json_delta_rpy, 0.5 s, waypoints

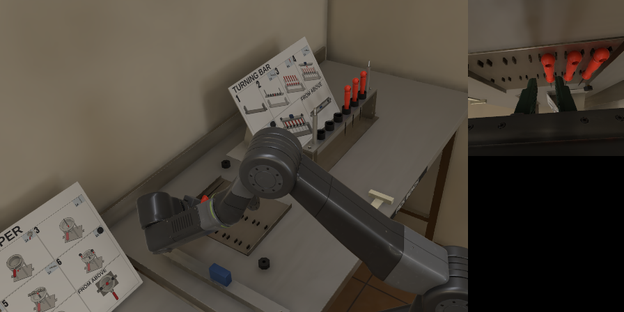R 507 428 57, 48 -54 -69, 75 66 1, 25. Base. Camera -460 473 962, 80 -11 -59, -20 -98 -9

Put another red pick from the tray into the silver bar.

{"arm": {"position": {"x": 1.9, "y": 5.0, "z": -7.1}, "rotation": {"roll": -1.0, "pitch": 0.0, "yaw": 0.7}}, "base": {"forward": -0.1, "left": -0.2, "turn_left": 0.0}}
